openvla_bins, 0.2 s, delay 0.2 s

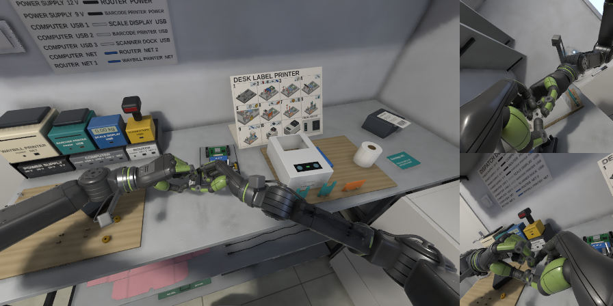R -96 76 505, -95 28 15, -15 -81 56, 7, tips 15 31 124, 15 61 125, 6 44 72, -10 40 64, -21 39 57. L -99 78 511, 74 33 59, -62 67 41, 8, tips 18 -30 106, 18 -61 108, 6 -43 68, -10 -41 60, -22 -41 54. Base. Head 0 44. Camera 1381, 0 -72 -69

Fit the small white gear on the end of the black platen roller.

128 128 128 128 128 128 0 128 128 128 128 128 128 128 128 127 128 128 127 128 128 127 128 128 128 128 128 128 21 128 130 128 128 125 129 128 128 128 128 128 128 128 128 128 128 128 128 128 128
